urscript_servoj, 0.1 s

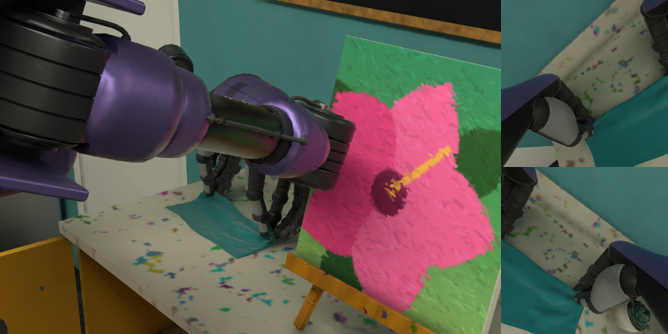R joints 67 -7 -89 67 35 -80 85, 766 189 39, -10 1 -99, 99 -10 -10, 0, tips 26 67 218, 37 90 220, 7 89 218, -22 88 213, -48 92 191. L joints 31 35 -24 91 36 -81 14, 795 453 41, -20 2 -98, -97 10 20, 0, tips 26 -67 218, 37 -90 220, 7 -87 219, -22 -88 213, -48 -92 191. Torso joints 674. Camera -277 -1143 824, 56 75 -36, 80 -60 -2
servoj([1.1697, -0.1227, -1.5546, 1.1637, 0.6165, -1.3997, 1.4844]) # right
rq_move(255) # right
set_thumb([0.026, 0.067, 0.218]) # right
set_index([0.037, 0.090, 0.220]) # right
set_middle([0.007, 0.089, 0.218]) # right
set_ring([-0.022, 0.088, 0.213]) # right
set_little([-0.048, 0.092, 0.191]) # right
servoj([0.5394, 0.6038, -0.4159, 1.5905, 0.6323, -1.4180, 0.2526]) # left
rq_move(255) # left
set_thumb([0.026, -0.067, 0.218]) # left
set_index([0.037, -0.090, 0.220]) # left
set_middle([0.007, -0.087, 0.219]) # left
set_ring([-0.022, -0.088, 0.213]) # left
set_little([-0.048, -0.092, 0.191]) # left
set_torso([0.674])

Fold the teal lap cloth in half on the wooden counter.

set_thumb([0.027, 0.072, 0.215]) # right
set_index([0.037, 0.090, 0.219]) # right
set_middle([0.007, 0.095, 0.218]) # right
set_ring([-0.022, 0.096, 0.214]) # right
set_little([-0.050, 0.099, 0.192]) # right
set_thumb([0.027, -0.065, 0.218]) # left
set_index([0.037, -0.097, 0.221]) # left
set_middle([0.007, -0.099, 0.221]) # left
set_ring([-0.023, -0.102, 0.216]) # left
set_little([-0.052, -0.105, 0.194]) # left
